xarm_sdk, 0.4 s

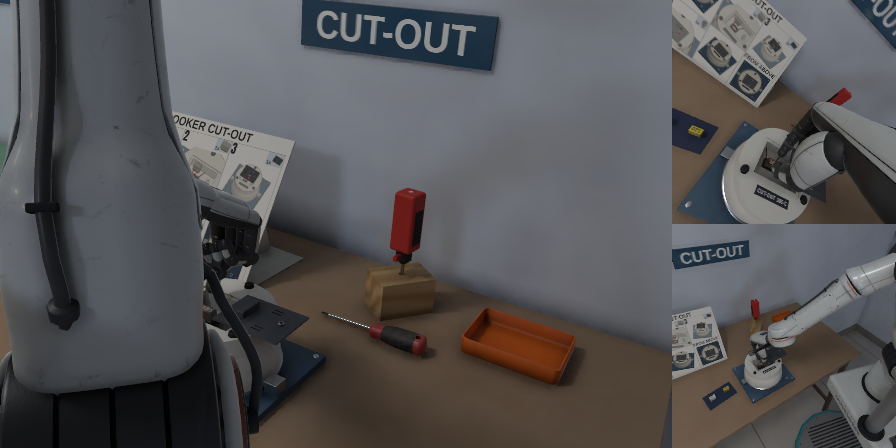R 378 443 141, 0 0 -100, 97 23 0, 1, tips 22 49 175, 23 81 177, 9 62 104, -14 57 92, -30 55 83. Base. Camera -40 -254 590, 64 66 -39, 73 -68 5
arm.set_servo_cartesian([377.7, 443.0, 141.0, 180.0, 0.2, 103.5])
arm.set_gripper_position(6)
arm.move_thumb(21.8, 49.0, 175.4)
arm.move_index(22.8, 80.8, 177.0)
arm.move_middle(8.8, 61.7, 104.2)
arm.move_ring(-13.8, 57.2, 92.4)
arm.move_little(-30.4, 55.5, 83.4)
base.move(0.0, 0.0, 0.0)

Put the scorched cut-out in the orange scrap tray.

arm.set_servo_cartesian([378.5, 442.5, 136.9, 180.3, 0.1, 103.6])
arm.set_gripper_position(32)
arm.move_thumb(21.3, 47.6, 176.2)
arm.move_index(22.5, 85.2, 178.5)
arm.move_middle(8.8, 61.6, 105.7)
arm.move_ring(-13.8, 56.9, 93.7)
arm.move_little(-30.3, 55.2, 84.7)
base.move(0.1, 0.0, 0.0)
